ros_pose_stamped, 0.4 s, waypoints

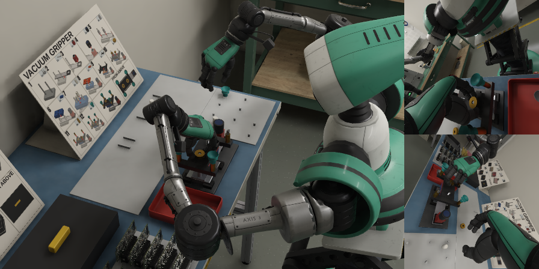R 478 -187 172, 14 -9 -99, 49 87 -1, 37, tips 15 21 124, 23 73 125, 7 73 126, -10 40 66, -21 39 59. L 440 46 110, 11 -14 -98, 75 66 -1, 23, tips 15 -28 124, 24 -67 125, 6 -67 125, -10 -40 65, -21 -39 59. Base. Camera 28 1088 1169, 27 -70 -66, -93 -36 0
right_pose: {position: {x: 0.4779, y: -0.1870, z: 0.1722}, orientation: {x: 0.253, y: 0.964, z: -0.024, w: 0.081}}
right_gripper: {position: 0.0366}
right_thumb: {thumb_x: 0.0152, thumb_y: 0.0212, thumb_z: 0.1243}
right_index: {index_x: 0.0234, index_y: 0.0728, index_z: 0.1250}
right_middle: {middle_x: 0.0067, middle_y: 0.0728, middle_z: 0.1258}
right_ring: {ring_x: -0.0096, ring_y: 0.0404, ring_z: 0.0659}
right_little: {little_x: -0.0214, little_y: 0.0389, little_z: 0.0592}
left_pose: {position: {x: 0.4395, y: 0.0463, z: 0.1097}, orientation: {x: 0.412, y: 0.907, z: -0.043, w: 0.079}}
left_gripper: {position: 0.0234}
left_thumb: {thumb_x: 0.0150, thumb_y: -0.0285, thumb_z: 0.1244}
left_index: {index_x: 0.0239, index_y: -0.0667, index_z: 0.1254}
left_middle: {middle_x: 0.0061, middle_y: -0.0669, middle_z: 0.1250}
left_ring: {ring_x: -0.0097, ring_y: -0.0402, ring_z: 0.0652}
left_little: {little_x: -0.0215, little_y: -0.0393, little_z: 0.0588}
base: {forward: 0.0000, left: 0.0000, turn_left: 0.000}

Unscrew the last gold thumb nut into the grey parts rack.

right_pose: {position: {x: 0.4776, y: -0.1863, z: 0.1729}, orientation: {x: 0.253, y: 0.964, z: -0.024, w: 0.082}}
right_gripper: {position: 0.0368}
right_thumb: {thumb_x: 0.0153, thumb_y: 0.0209, thumb_z: 0.1243}
right_index: {index_x: 0.0234, index_y: 0.0727, index_z: 0.1250}
right_middle: {middle_x: 0.0066, middle_y: 0.0729, middle_z: 0.1258}
right_ring: {ring_x: -0.0096, ring_y: 0.0405, ring_z: 0.0655}
right_little: {little_x: -0.0212, little_y: 0.0388, little_z: 0.0592}
left_pose: {position: {x: 0.4393, y: 0.0470, z: 0.1095}, orientation: {x: 0.281, y: 0.956, z: -0.027, w: 0.080}}
left_gripper: {position: 0.0054}
left_thumb: {thumb_x: 0.0159, thumb_y: -0.0420, thumb_z: 0.1204}
left_index: {index_x: 0.0227, index_y: -0.0597, index_z: 0.1234}
left_middle: {middle_x: 0.0063, middle_y: -0.0606, middle_z: 0.1232}
left_ring: {ring_x: -0.0097, ring_y: -0.0403, ring_z: 0.0628}
left_little: {little_x: -0.0205, little_y: -0.0394, little_z: 0.0563}
base: {forward: 0.0000, left: 0.0001, turn_left: 0.000}
